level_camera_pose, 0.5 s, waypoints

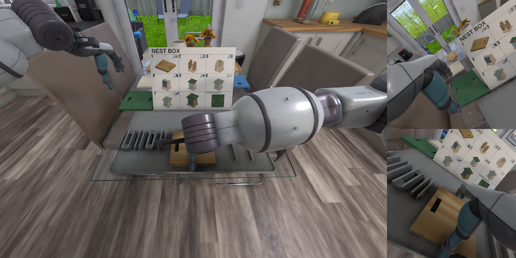R -6 455 335, 0 100 2, -1 -2 100, 119, tips 21 -39 134, 30 155 135, 6 156 136. L -331 265 567, 1 98 18, -6 18 -98, 90, tips 21 -2 153, 30 -113 155, 6 -113 155. Base. Head 0 46. Camera 471, 0 72 70, 100 0 0
R499614334500600502499498600119t500500500i500500500m500500500 L417566392501598518494518402090t500500500i500500500m500500500 B500500500 E500500

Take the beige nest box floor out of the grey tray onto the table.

Rt500504503i500491507m500491507 L417566392501598518495518402090 B501500500
